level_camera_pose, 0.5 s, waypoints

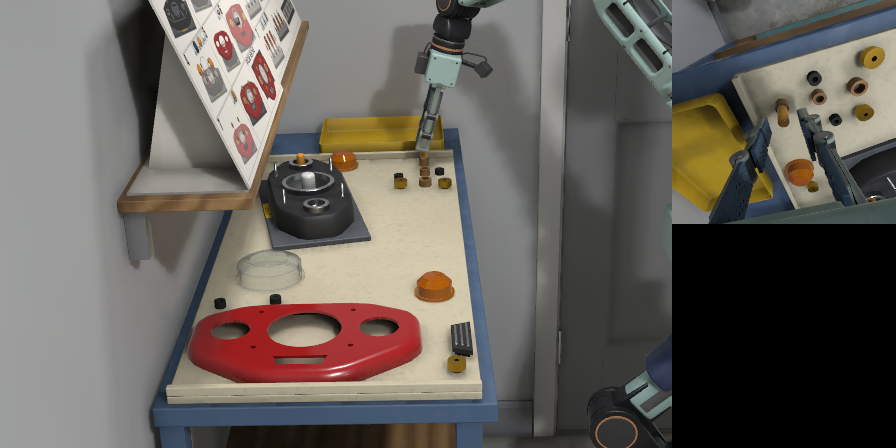R 137 738 2112, -26 97 1, -6 0 -100, 39. Base. Camera 809, -2 40 92, 100 5 0
R534684778474597501494500400039 B500500500

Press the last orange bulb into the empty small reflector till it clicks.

R534685778474597502494500400007
